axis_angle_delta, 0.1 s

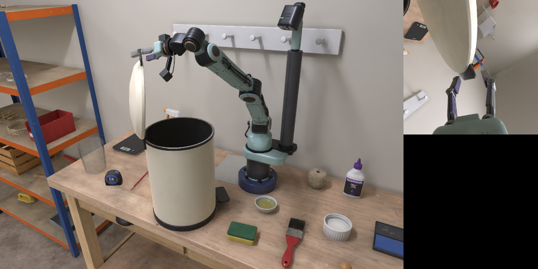R 372 -239 617, -8 -95 -29, 91 -18 36, 45. Camera 1059 379 806, -76 -47 -45, -51 86 -4

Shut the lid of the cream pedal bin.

position: -1.5 1.6 -0.4; rotation: -0.67 -0.44 -0.60 4.2; gripper: 3.4
